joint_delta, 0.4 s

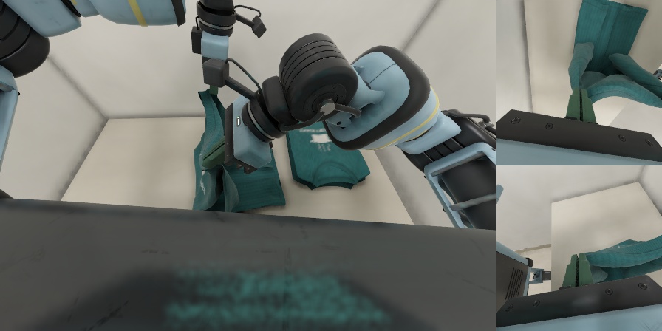R joints 93 20 -65 125 -94 69 4, 308 87 1118, -9 70 -71, 99 13 0, 2. L joints 127 18 -97 80 103 -103 -22, 517 115 1129, -3 20 -98, -99 -13 0, 2. Torso joints 470. Base. Camera 140 5 1375, 53 4 -85, 7 -100 0

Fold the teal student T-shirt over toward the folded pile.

R500500500501500500500498 L500500500501500500501498 B500500500
